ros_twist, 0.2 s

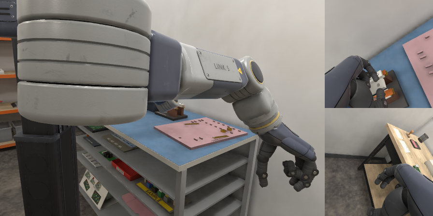R 492 -240 175, 1 0 -100, 100 0 1, 49, tips 15 14 125, 24 79 126, 6 78 125, -10 40 66, -21 40 60. L 320 708 139, 0 0 -100, -69 -72 0, 8, tips 18 -31 106, 18 -63 108, 7 -45 62, -10 -42 56, -22 -42 51. Base. Camera 251 -658 428, -2 97 -25, 100 3 4

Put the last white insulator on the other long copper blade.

right_twist: {linear: {x: -0.001, y: 0.002, z: 0.001}, angular: {x: 0.00, y: 0.00, z: 0.00}}
right_gripper: {position: 0.049}
right_thumb: {thumb_x: 0.000, thumb_y: 0.000, thumb_z: 0.000}
right_index: {index_x: 0.000, index_y: 0.000, index_z: 0.000}
right_middle: {middle_x: 0.000, middle_y: 0.000, middle_z: 0.000}
right_ring: {ring_x: 0.000, ring_y: 0.000, ring_z: 0.000}
right_little: {little_x: 0.000, little_y: 0.000, little_z: 0.000}
left_twist: {linear: {x: -0.056, y: 0.081, z: -0.068}, angular: {x: 0.02, y: -0.02, z: -0.31}}
left_gripper: {position: 0.000}
left_thumb: {thumb_x: 0.000, thumb_y: 0.000, thumb_z: 0.000}
left_index: {index_x: 0.000, index_y: 0.000, index_z: 0.000}
left_middle: {middle_x: 0.000, middle_y: 0.000, middle_z: 0.000}
left_ring: {ring_x: 0.000, ring_y: 0.000, ring_z: 0.000}
left_little: {little_x: 0.000, little_y: 0.000, little_z: 0.000}
cmd_vel: {linear: {x: 0.000, y: 0.000}, angular: {z: 0.00}}
